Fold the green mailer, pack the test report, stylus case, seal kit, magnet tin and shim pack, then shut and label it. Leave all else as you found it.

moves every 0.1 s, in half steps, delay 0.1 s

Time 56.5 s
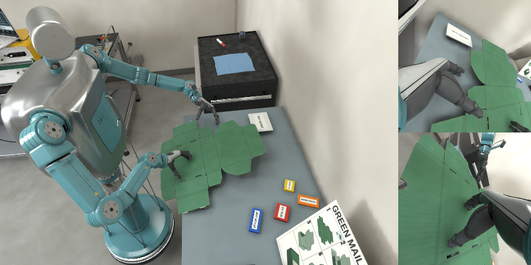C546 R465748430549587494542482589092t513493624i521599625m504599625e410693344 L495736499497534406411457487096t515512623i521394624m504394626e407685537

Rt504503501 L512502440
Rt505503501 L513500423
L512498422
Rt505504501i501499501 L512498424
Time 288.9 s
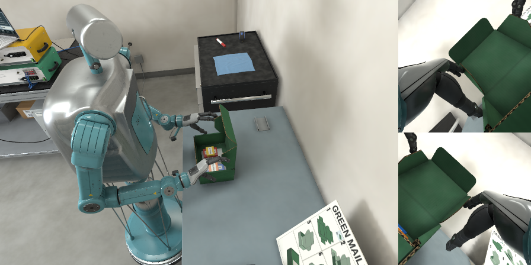C546 R507720403583552523547415524096t515488623i521596626m504606626e390703365 L499720469585552499448585510096t515511623i521395624m504394626e389701517

Re507500478 Li501506502
Li501506502
Ri501501500e509500474 Li501506502
Ri501500500
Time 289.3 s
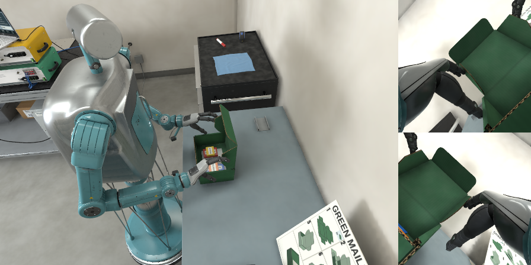C546 R507721403582552523547415524096t515488623i521597626m504606626e391703361 L499720469585552499448585510096t515512623i521401626m504394626e389701517

Ri501499501e511498472 Li500503500
Ri501498501
Re512498471
Re515498469
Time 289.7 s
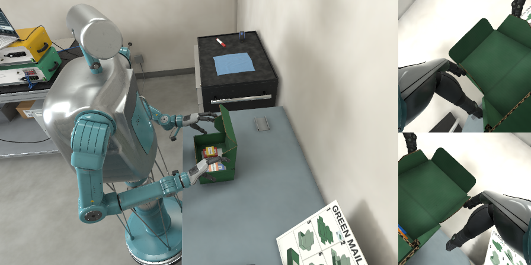C546 R507720403583552523547415524096t515488623i521596627m504606626e394703355 L499720469585552499448585510096t515512623i521405626m504394626e389701517

Re517496467
R488502510i500500499
R469502529500502500500 Li500501501
R468500530i500501500
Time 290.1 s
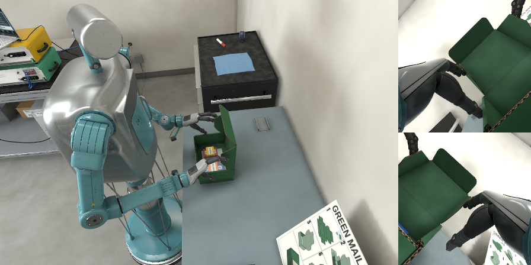C546 R505721405583552522547415524096t515488623i521596626m504606626e393702353 L499720469585552499448585510096t515512623i521405626m504394626e389701517

R483498517i500499501 Li500501501
Ri501498501
Ri501500500 Li501500500
Ri502502500 Li501499499
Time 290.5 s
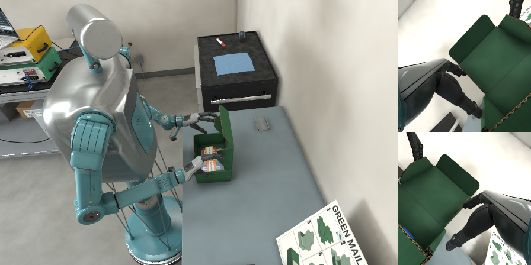C546 R503720407583552522547415523096t515488623i520595627m504606626e391702355 L499720469585552499448585511096t514512623i520405627m504394626e389701517

R498500494499502498500t500503501i501499501m500498500 L498500507t501498501i501501500m501503499
R488496458499508498500t500508501i501496499m500492499 L489498546500508500500t501492501i501503499m501508499
R478490424500514500500t500511501i501494498m500489499 L480494585500516500500t501489501i500507499m500511500
R481484432500508506500t500512500m500488500 L486488585500520503500t500487501i500506499m500513500
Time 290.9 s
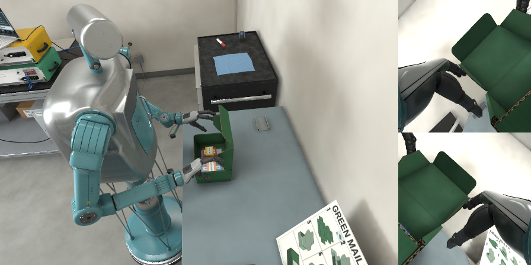C546 R501720401584551518548415522087t515494624i521591627m504600625e390701353 L497720475585552496449585513089t515508624i521408626m504400625e389699522

R495480457498500513500t500512500i500494499m500487500 L498484562501520507500i500501499m500512500
R508478472498490523500t500506500m500495500 L509480542500524518500t500493499i500503500m500506500
R512474480499484530500t500506500m500495500 L511476535499526530500t500497500i500504500m500505500
R511474482498476538500i500498500m500499500 L513472528497530537500t500497500m500504500e537426574
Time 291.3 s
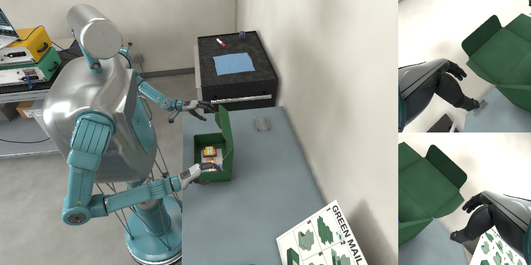C546 R500715392574564521559423525065t515506624i521584625m504588625e383698354 L497716488575563480441578523066t515495625i521414626m504413625e392682545

R513476484501474544500t500501500i501500500e545522504 L515472521498530541500t500497500m500503500e568402584
R514482486501478541500t500502500i500499500m500499500e559518471 L516478515500524537500e574402571
R512488487499484530500t500510500i500494500m500496500e555512466 L512488511499516530500t500499500i500501500m500501500e556424544
R506490492500486521500t500501500i500501500m500498500 L506490508498512523500t501487499i500510499m500505499e542444528
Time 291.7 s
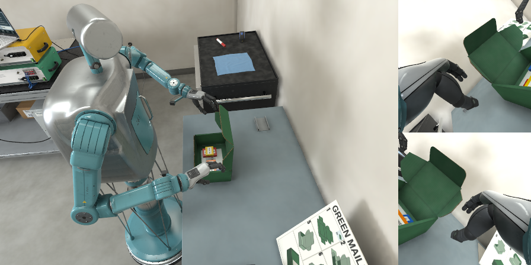C546 R502712389552580531572440535061t515509624i521583625m504586625e390701354 L499713491554578469429563533062t515492625i521416626m504415625e402668557

R505492496501488520500i500502500m500499500 L504492507498512520500t500498500i500499500m499500500e539448522
R507492496501488520500 L506492508498512520500i500497500m500499500
R509492495500488521500 L510492505498512520500
R509492495500490518500 L508492504498510520500
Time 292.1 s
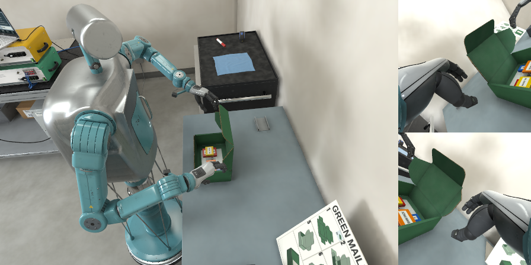C546 R503710388537586535576450541060t515510624i521584625m504584625e400703348 L499711493539585464424552539058t515489625i521417626m504416625e411656562

R507492496500490516500 L507492505499508517500
R506494498502490514500 L506492508499508514500
R506494498502492514500 L507494502499508514500
R507494496500492516500 L507494502499508514500
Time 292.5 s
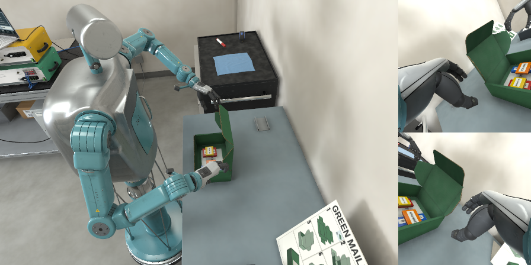C546 R504709388524590538579459547060t515509624i521584625m504584625e409702342 L500709494527588461421543543059t515490625i521416625m504416625e419647564

R509494498500492516500 L508494504499508514500
R509494498500492513500 L507494505500508516500
R507494499500490513500 L507494505500508516500
R507494496502490514500 L507494505502508514500
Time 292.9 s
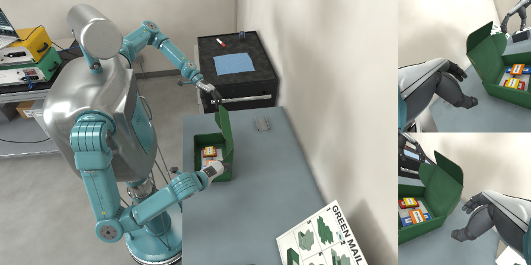C546 R505708387510592539579469552060t515509624i521584625m504584625e420700337 L501708494513590459419534548059t515490625i521416625m504416625e428636563

R513492497501486523500 L512494505499512524500
R525490495501478538500 L522488507500520540500e578448468
R535486494502472548500 L533484508499524548500e587456457
R538488492502472546500e574476495 L536486506499522548500e583480453
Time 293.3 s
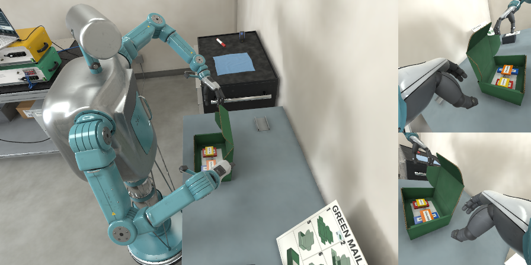C546 R508706387487591540577484561060t515509624i521584625m504584625e431697334 L504706496491590458420518557059t515490625i521416625m504416625e437629560

R536490493501478536500e593466513 L534490503500518540500e569502457
R536492496501484526500 L530492501501514526500e555514463
R552498506500492516500 L546500492500508516500e551526462
R578508521 L577506479e562536447
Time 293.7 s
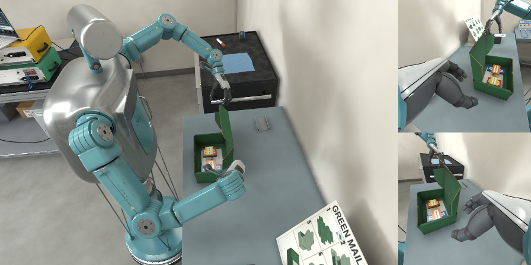C546 R515704385460584537569501572060t515509624i521584625m504584625e452689336 L510704496464585461425498566059t515490625i521416625m504416625e452628551

R583514539500500500500 L582512464e562536440
R562516555 L562514453
R529514562500500497500 L530514440499500498500
R499510567503502497500 L504514431496500498500
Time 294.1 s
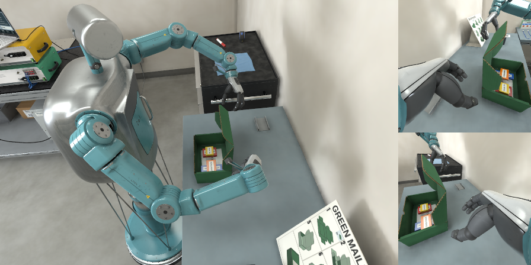C546 R529706394458583537568502573060t515509624i521584625m504584625e466684345 L525706488461583461426497567059t515490625i521416625m504416625e464635539

R479508562507502502500 L487512435493498501500
R468506548511500507500 L473506450488498505500
R462506535512500508500 L465504462485500507500
R459506532515500508500 L463504469487500509500
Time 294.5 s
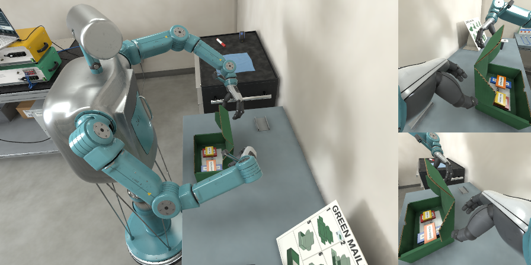C546 R523708407455579542569500573060t515509624i521584625m504584625e463689351 L520708475459579454425500567059t515490625i521416625m504416625e466638537

R465506533515500508500 L467506468487500509500
R472508535513500510500 L475506464485500507500
R479508537512500508500 L483506465485500507500
R483508536514500507500 L487504464485500504500
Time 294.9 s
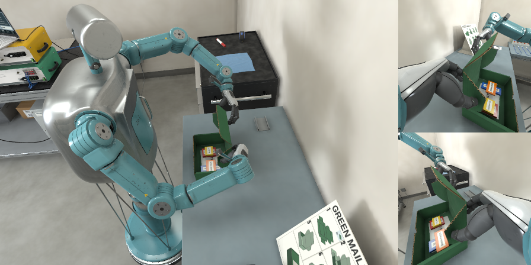C546 R517709413451572549569497573061t515508624i521584625m504584625e459692353 L514709468455573448425502567060t515491625i521416625m504416625e465640538

R477508525516498497500 L478508471485502495500
R459512511519496479500t500503500 L460512484483504477500
R446518501521494466500 L445520497481506466500
R439528496522492461500t500504500 L440528501481508459500
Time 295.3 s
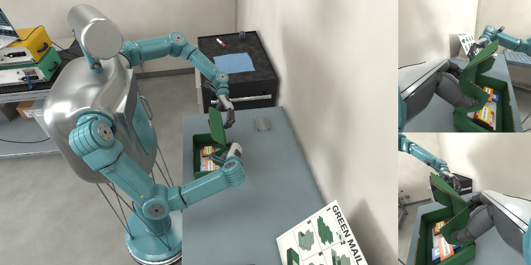C546 R511711418456570557566483573062t515507624i521584625m504584625e453697355 L509710463460570441428516567061t515492625i521416625m504416625e462646540

R445536497522488461500 L448536500482512457500i501500500
R456540498522486461500t500504500 L457540499483514459500t500498499
R466542497519484463500 L466542500485516463500t500497499i500501500
R473540496514486467500 L473542502487514466500
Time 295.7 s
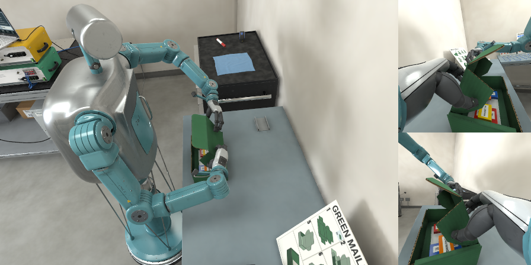C546 R501718417471571565551454573061t515509624i521585625m504584625e438703354 L499718463476572434443544569062t515492624i522414625m504416625e451657546

R480534496509488471500i500498500 L480536504491512471500i500502500
R486528496506488476500 L487528503495512475500i500503500
R493520498505492485500t500502501 L493520504497508484500
R497510500502496493500 Lt499499501
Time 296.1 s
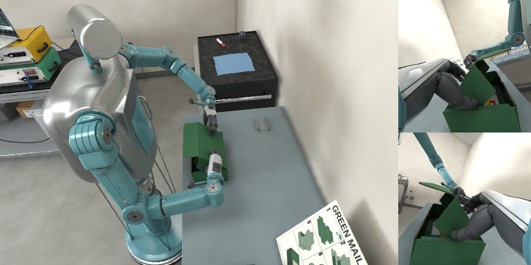C546 R498724417479571567534441573060t515510624i521585625m504584625e433704355 L495724464484571432459558570060t516490624i522414625m504416625e447666545

Ri500497500 Li500504500
hold
Li499504500
L499500498
Rt499500499 L497496500500500503500t498501500
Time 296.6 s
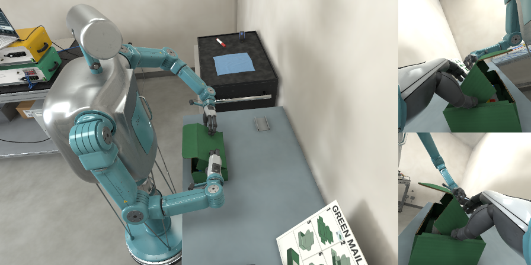C546 R498725416480571567533440573059t516511625i521585625m504584625e433704355 L495725464485571432460559570059t516489625i521415625m504416625e447667544

Ri500497500 L494494502498500507500
L490498503496498511500
Rt498500500 L491504502498498510500
L493508501t501499500i501501500
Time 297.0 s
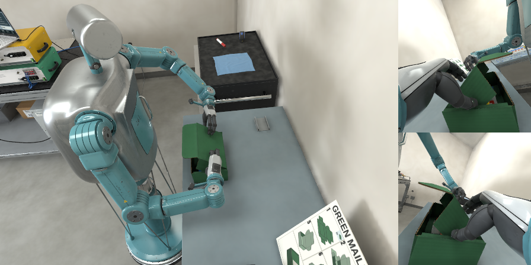C546 R498725417480571567533440573060t516510624i521585625m504584625e433704355 L494724464482570431457558569060t513491625i520417625m504416625e447666545

R507492489i500497500 L497514500t502499500
R515476469t499500500 L497520500498500501500
R514464461i500499500 L497522500
R508460472t501499500i500502500 Lt500504500
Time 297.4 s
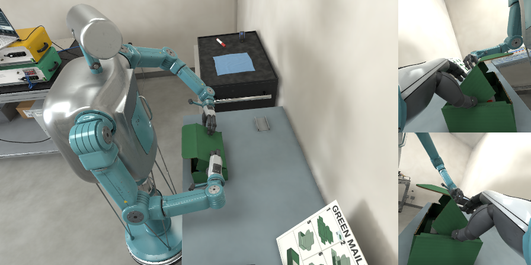C546 R499723414480571567533440573058t514510624i521582625m504584625e434704353 L494725465481569430456558569057t515487624i522414625m504416625e447667545

R487460490493496498500
R458456509480490496500 Lt499507500i499505500
R426454524465482490500e481496477 Lt498508500
R400454537454476486500e489494478 Lt498509501i499506501
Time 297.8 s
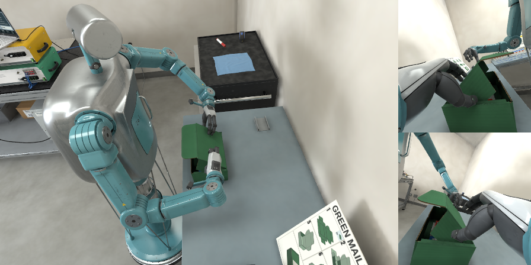C546 R496714411479576562529445578060t515509624i521584625m504584625e434703348 L494725465481569430456558569056t517486624i522414625m504416625e447667544

R385456547447474484500e507494484 Lt497509501
R379460555445472484500e532494504 Lt497510500i499506500
R389464558450474485500e554494530 Lt497511500i499506500
R406470559457478487500e578484536 Lt497512500
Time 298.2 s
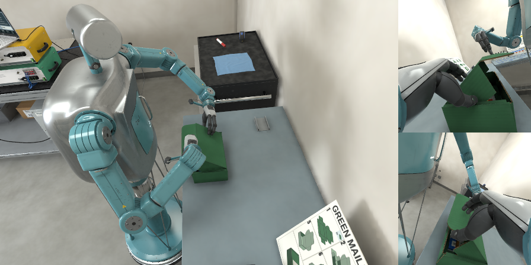C546 R473706419481595525508476597060t515509624i521584625m504584625e435701346 L494725465481569430456558569056t517487624i521415626m504416625e447667544

R434482556469484492500e584478534 Li499506500
R466494550483490496500e561482532 Lt496513500
R489510549494496500500
R499526551 Lt496514499i500505499
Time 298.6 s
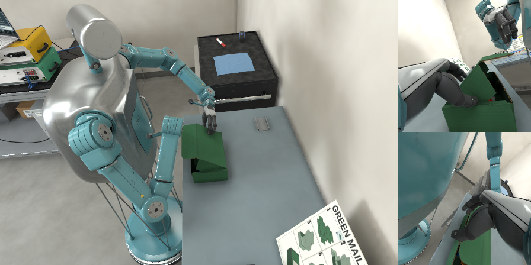C546 R458702430487599500496499600060t515509624i521584625m504584625e450698353 L494725465481569430456558569057t516487625i521416626m504416625e447667544

R501538554 Lt496514499
R502534543 Lt496515499
R503518521 Lt495515499
Lt495516499
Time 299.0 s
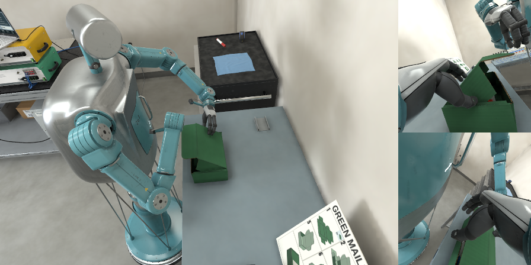C546 R458708440486599499496500600060t515509624i521584625m504584625e449699360 L494725465481569430456557569057t516488624i521416625m504416625e447667544

hold
Lt495516498
Lt495517498i500503500
R504510505499498508500
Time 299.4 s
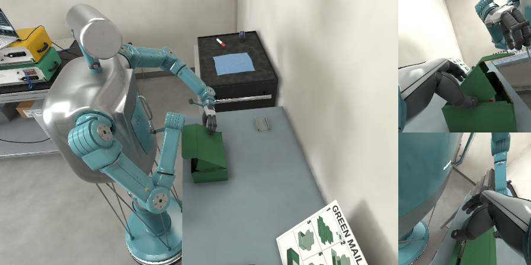C546 R458709441486599500496499600060t515509624i521584625m504584625e449700360 L494725465481569430455557569057t516489624i521417625m504416625e447667544

R510526512500498521500 Lt494516499
R519532513500498521500
R525526508499498508500 Li500502501
R524528503500498494500 Lt495514499
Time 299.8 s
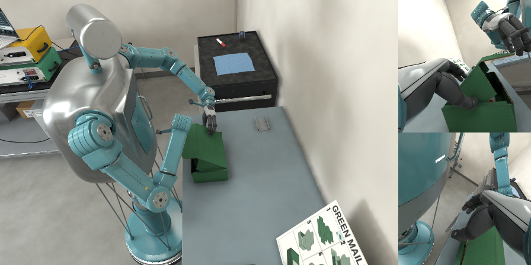C546 R460714442475597499494499600060t515509624i521584625m504584625e450699362 L494725465481569430455558569058t516489624i521417625m504416625e447667544

R514540498501500486500
R512550498502502480500 Lt495513498
R517550499501502476500
R523546499501500476500 L495518497t495512498
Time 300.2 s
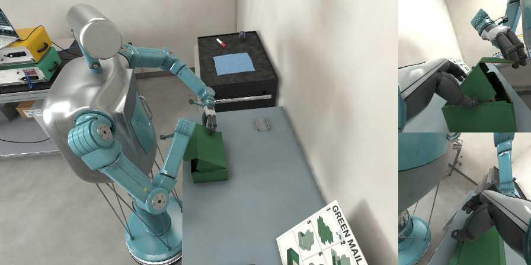C546 R463721443484599500493499600060t515509624i521584625m505585625e448700360 L494725465481569430455558568058t516489624i521416626m504416625e447667544

R530540501501500476500 Lt495511499
R537530500501502483500m498499500 Lt495510499
R545518501501502492500 Lt496508499
R543508501
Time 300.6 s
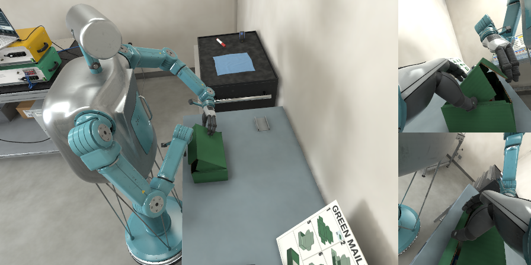C546 R469729443499600500493500600060t515509624i521584625m505585625e446701357 L494725465481569430455558568058t515489622i521416626m504416625e447667544

R525500502 Li500503499
hold
Lt495508500
hold
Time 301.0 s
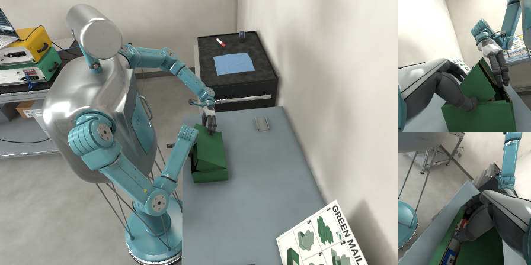C546 R474730443501600500493500600060t515509624i521584625m504585625e448700358 L494725465481568429455558568059t516489621i521415625m504416625e447667544

Rm498499500 L495516494511502501500
L495518488527502501500i500504501
L496520485541502502500
L497522484547500502500t496509500i500504501m500500501
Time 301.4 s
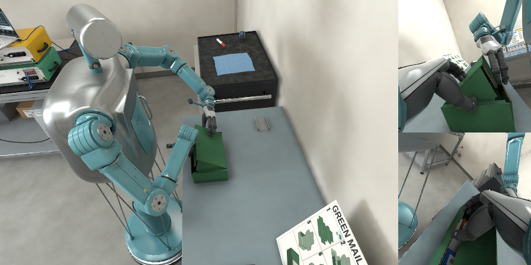C546 R474730443501600500493500600060t515509624i521584625m504584625e448700358 L493726464480576438455549575059t515489621i521416625m504415625e448665545

L497524487547500502500
L495526488544502502500
R494492500 L497524490544504502500i500501500m499502501
R480480496 L495522491544506499500i500499500m499501501
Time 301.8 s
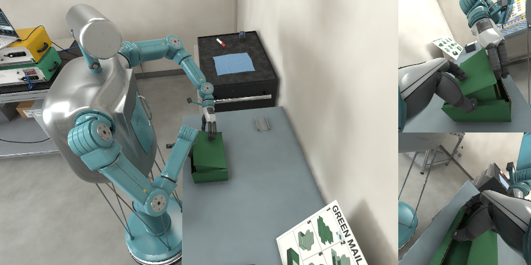C546 R473730443501600500493500600060t515509624i521584625m504583625e448700358 L493728462479591464455524586060t514492622i521419626m505415624e456651544

R476468484 L495514494543516492500t500500501i500497500
R477462467m500501500e486500475 L496498495537530482500t503494502
R484462453m501501500 L493490495532542476500t503493502
R488468449 L493486495528546474500t502496502i500499500
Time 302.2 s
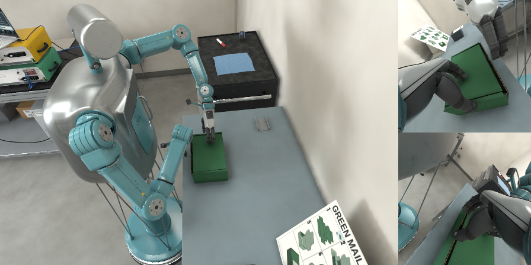C546 R469723436501600501494499600060t515509624i521584625m503584625e445700352 L492729462488599497474500597061t514492623i521417626m504416625e471631530

R494474447m501500500 L496488495523538478500
R500476445 L497494497520524486500e520458449
R505480441 L496504495516512494500e516478460
R508484438 L496512495516504500500
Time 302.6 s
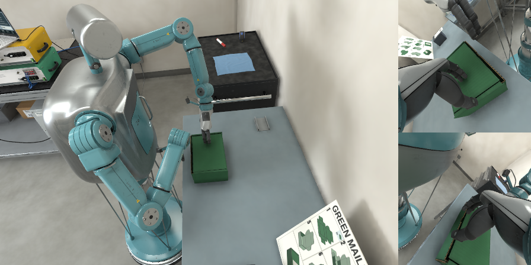C546 R468718426501600501494499600060t515509624i521584625m504584625e445697345 L492728462500599511492489599060t515491625i521416626m504416626e475622521

R507490449e497486469 L499514496511500501500e509506479
Re492488478 Lm500499500e503508497
hold
R501500502 Li500497500
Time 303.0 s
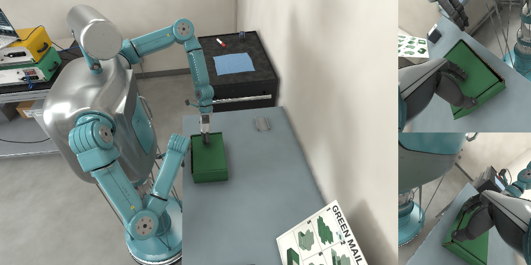C546 R469716418501600501494499600060t515509624i521584625m504584625e443695336 L492729461500599517493483598059t515491625i521417626m504417625e476622517

Lm500498500
R512498474500512500500t500506500i500494500m500494500 L500502503t501496500i500504500m500505500
R530492430500532500500t500511500i500489500m500489500 L500494503i500505500
R543486396500546500500t500512500i500488500m500488500 L498476504m500505500
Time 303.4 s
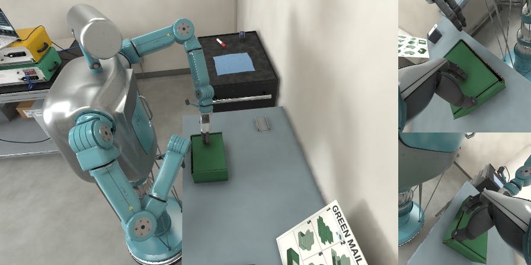C546 R471716414501600500500500600054t515512624i521581625m504581625e442693334 L492729462500599517493483598056t515489625i521418626m504419625e476622518

R543486384500552500500t500503500i500499500m500497500 L496452508t500496500i500505500m500505500
R545486386500552500500t500508499i500495499m500497499e438446421 L495440515t500496500i500505500m500505500
R550486389500552500500t499500500i500497500m500498500e443448436 L497442518t500496500i500505500m500505500
R551488393499550498500t500503500i500496500m500496500 L500454518494498500500t500496500i500506500m500505500
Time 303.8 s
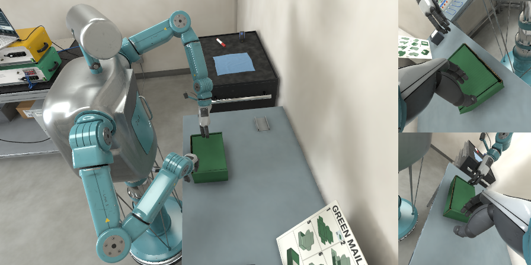C546 R480712390500600501536499593036t515522624i521572625m504573625e431683316 L491719464500598517493483598044t515485625i521425626m504426625e474615520

R548490399499546498500t501507499i500496500 L504470515489494499500t500495500i500506500m500505500
R538492421499536498500t502521495i499488497m500494498 L508482512482488497500t500495500i500506500m500505500
R521494453498522501500t500501500i500499500m500499500 L512486511475484495500t500495500i500506500m500505500
R509498479498510501500t499494502i500504501 L516490513467480492500t500495500i500506500m500505500
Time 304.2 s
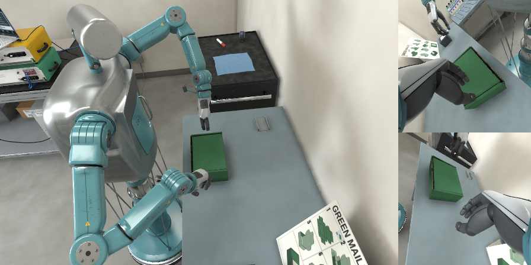C546 R489710371501600501562499578016t516534622i521563624m504567624e421673307 L492713466501600508487493599032t515479625i521433626m504432625e468613530

L520494512460474490500t500494500i500506500m500505500
L521496509457472489500t500494500i500506500m500505500
L524498506454472489500t500494500i500506500m500505500
L525500508458474491500t500494500i500506500m500505500
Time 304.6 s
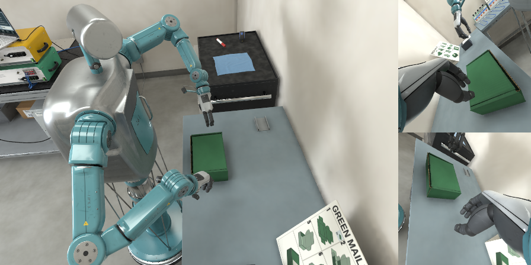C546 R490710370501600500564499577029t515525625i521569625m504569625e421672306 L497711467509597479470522593019t516472625i521440626m504438625e457628547

L516502510476482494500t500494500i500506500m500505500
L505500503t500494500i500507500m500505500
Lt499494499m500505500
Lt499494499m500505500
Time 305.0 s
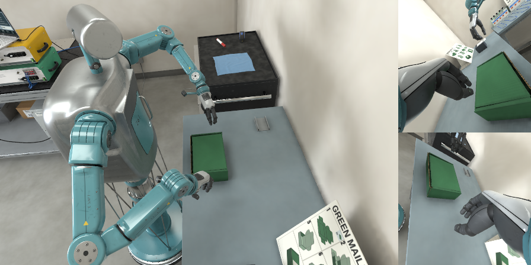C546 R490710370501600500564500577029t515525625i521569625m504569625e421672306 L500711467516593467461537585005t516465625i521447626m504444625e446642554

Lt500494500m500505500
Lt500496500m500503500
Lt500496500
Lt501492497i499506497m500503498
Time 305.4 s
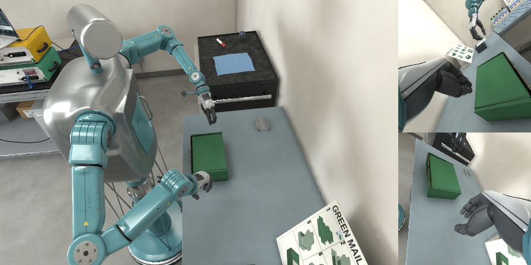C546 R490710370501600500564500577029t515525625i521569625m504569625e421672306 L500711467516593467461537585000t515460625i521449626m504449625e446642554

L498502501t502483493i499512495m500505497
L498502501499500498500t504472486i498520490m501509495
Lt505468482i497523487m501510494
hold
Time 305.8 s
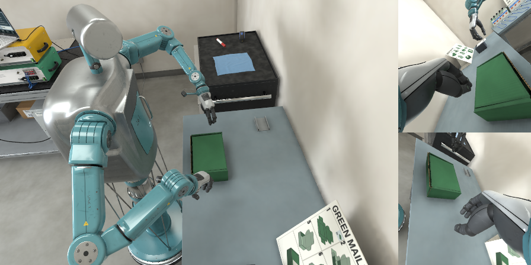C546 R490710370501600500564500577029t515525625i521569625m504569625e421672306 L499711467516593466462537584000t514455623i521450625m504452624e446643554

R503500500502502499500 Li497522488
R512502498503506497500
R525504492505514493500 Lt506472484
R544504484509522489500e490510506
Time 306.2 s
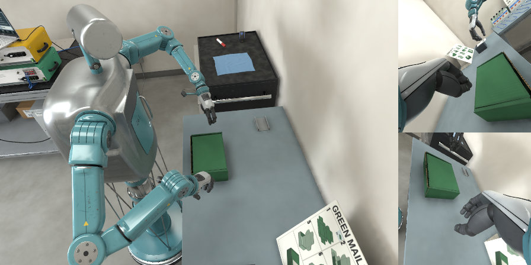C546 R491710370502600501567498575029t515525625i521569625m504569625e420673307 L499711467516593466462538584000t513454622i522451625m504452624e446643554

R559506474514528483500e487510506
R571508460517536477500e481512508
R578510447519542473500e475516511
R581508429519546470500e472518513
